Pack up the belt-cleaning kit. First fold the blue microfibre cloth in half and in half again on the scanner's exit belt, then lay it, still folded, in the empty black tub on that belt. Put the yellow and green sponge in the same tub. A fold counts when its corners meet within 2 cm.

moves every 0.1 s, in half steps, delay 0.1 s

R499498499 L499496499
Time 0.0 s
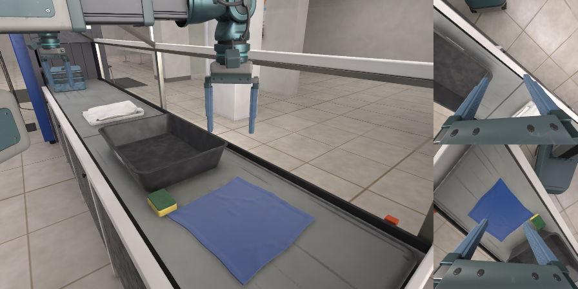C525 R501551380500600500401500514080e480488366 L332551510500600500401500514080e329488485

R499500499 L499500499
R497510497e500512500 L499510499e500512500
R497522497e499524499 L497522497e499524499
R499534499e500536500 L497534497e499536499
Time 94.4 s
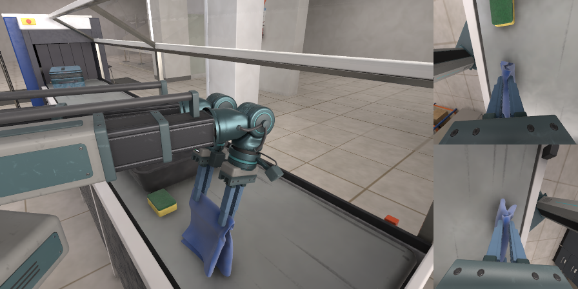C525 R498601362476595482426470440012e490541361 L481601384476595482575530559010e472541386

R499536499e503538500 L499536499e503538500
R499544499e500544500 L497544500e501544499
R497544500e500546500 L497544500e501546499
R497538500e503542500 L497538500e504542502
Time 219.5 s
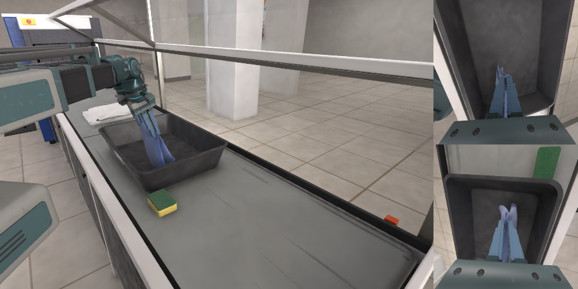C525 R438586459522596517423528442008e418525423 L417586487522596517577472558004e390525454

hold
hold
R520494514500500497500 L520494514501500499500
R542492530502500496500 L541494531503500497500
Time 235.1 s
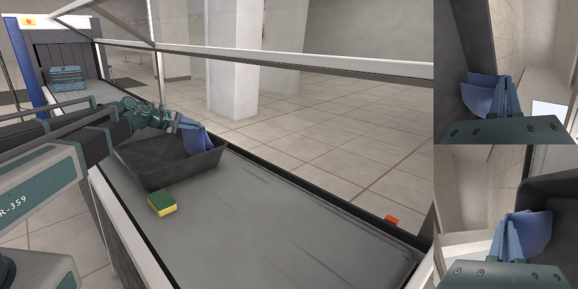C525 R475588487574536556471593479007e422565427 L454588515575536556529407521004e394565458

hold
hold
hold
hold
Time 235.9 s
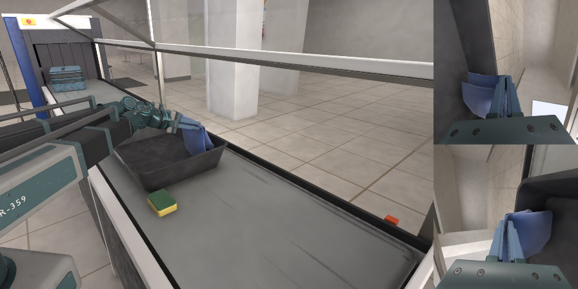C525 R475588487574536556471593479007e422565427 L454588515575536556529407521004e394565458

hold
hold
hold
hold
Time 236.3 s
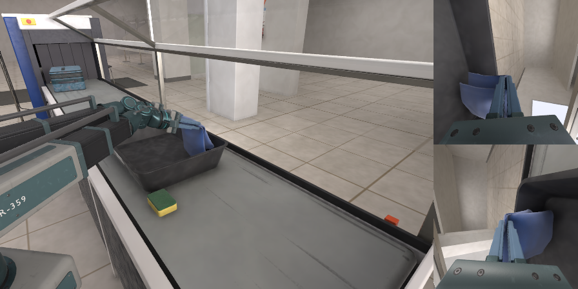C525 R475588487574536556471593479007e422565427 L454588515575536556529407521004e394565458

R480496483 L478496484
R462498469500500500500 L461498471500500500500
R455510465495500507500 L454510466497500505500
R462528469489500512500 L461528471489500512500
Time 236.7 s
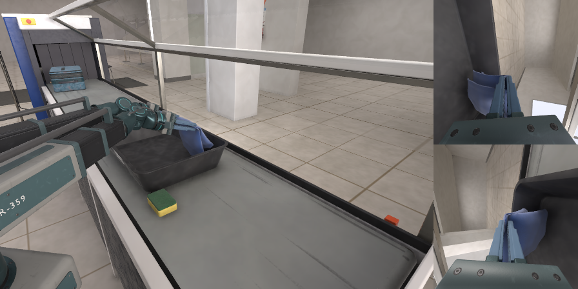C525 R470588483574537556471593478007e419565424 L449588511574537556529407522004e390565455

R465540472488500516500 L466540474488500516500
R466544474486500520500 L466544474487500519500
R465544472486500520500 L465544472486500520500
R465544472483500520500 L462544472483500520500
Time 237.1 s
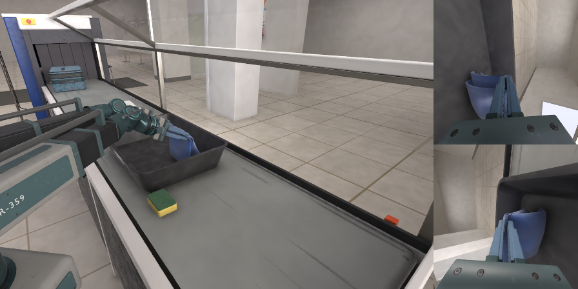C525 R462597477569551552459586470007e415565420 L442597505569550552541414530004e386565451

R464544471483500520500 L462544472483500520500
R462544472483502523500 L462544472483500523500
R462544472483502523504 L463546474483500523500
R464546471481500524500 L462546472481500524500
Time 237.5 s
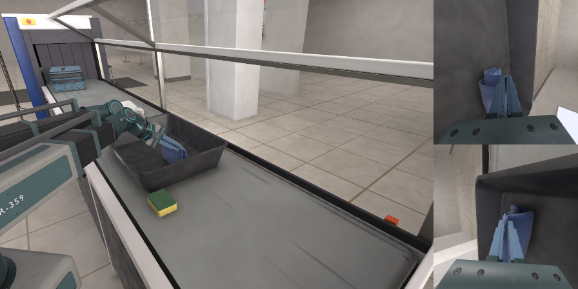C525 R454607472560566545447575460007e413565418 L434607499560566545553425540004e383565450

R464546471480500526500 L464546471481500527500
R465544472478500527500 L464544471480500529500
R466542474478500530500 L466542474480500529500
R468540475478500530500 L468538475478500530500
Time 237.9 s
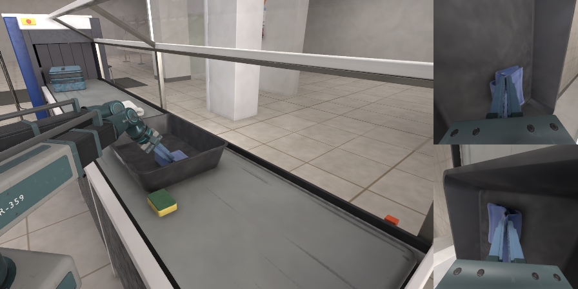C525 R447617466546582534434557451007e413565419 L426617494546582534566443549004e384565450

R465534472478500530500 L466536474478500530500
R462530469477500528500 L462530472478500530500
R462526469477500528500 L461524471478500530500
R464520471478500530500 L464520471478500527500
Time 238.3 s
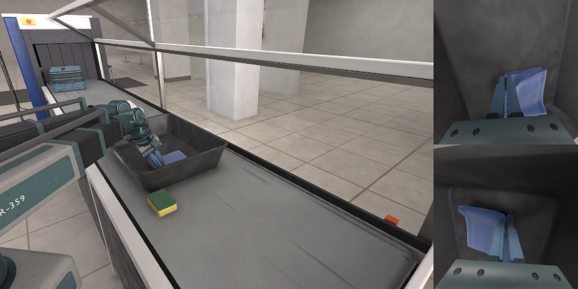C525 R438625459524595518424530442007e418565423 L417625487524595518576470557004e389565454

R472512477483500523500 L472512477483500523500
R480506483488500516500 L480506483488500516500
R488502489492500509500 L489500491494500508500
hold
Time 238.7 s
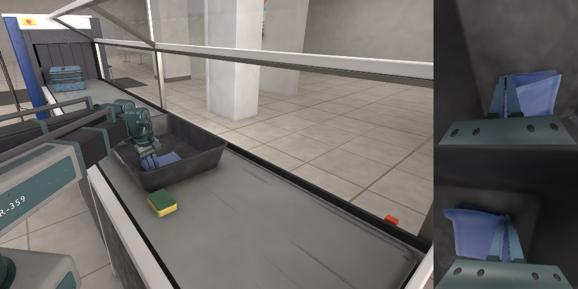C525 R434627456512599509421515440007e421565425 L413627484512599509579485559004e392565457

L497498500
R499498499
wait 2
R499494499 L500494500
R499486499e501488501 L500486500e503488503
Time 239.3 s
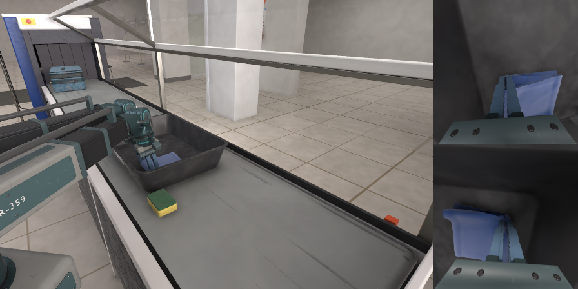C525 R434627456512599509421515440007e421565425 L413627484512599509579485559004e392565457

R499474499e501476501 L499474499e501476501
R500462497e501464501 L499462499e501464501
R500450497e500458500 L499450499e500458500
R501440499e496456498 L499440499e499456499
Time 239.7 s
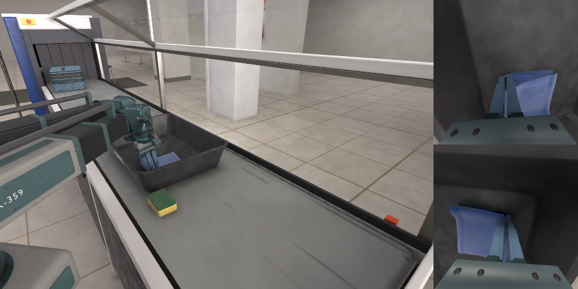C525 R434622456511599509421514440006e421558425 L413622484512599509579485559004e392558457

R500436500e496454498 L499438499e499454499
R499440499e497456500 L499440499e500456500
R499440499e499456501 L499440499e501456501
R499440499e500456500 L499440499e501456501
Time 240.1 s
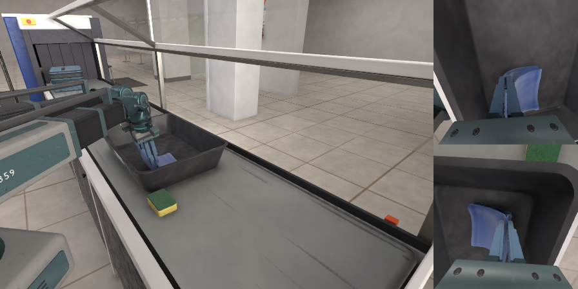C525 R434613456512599509421515440006e420550425 L413613484513599509579484559004e392550456

R499438499e499456501 L499440499e501456501
R499440499e500456500 L499440499e501456501
R500440497e500456500 L499440499e501456501
R500440497e500456500 L499440499e501456501
